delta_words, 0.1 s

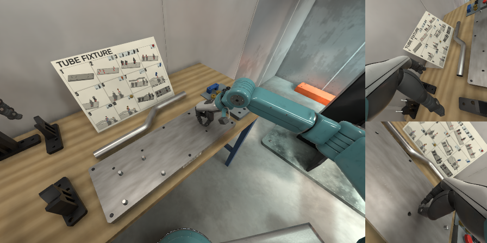R 88 446 392, 3 100 0, -76 2 65, 1, tips 15 34 124, 16 56 126, 7 44 63. L -407 238 175, 0 100 0, 0 0 -100, 96, tips 15 12 123, 21 -106 124, 4 -106 125. Base. Camera 1336, 0 75 67, 100 0 0

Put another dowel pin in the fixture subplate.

R cw 1 close 1t501499500i500500500m500500500 L right 0 B500500500
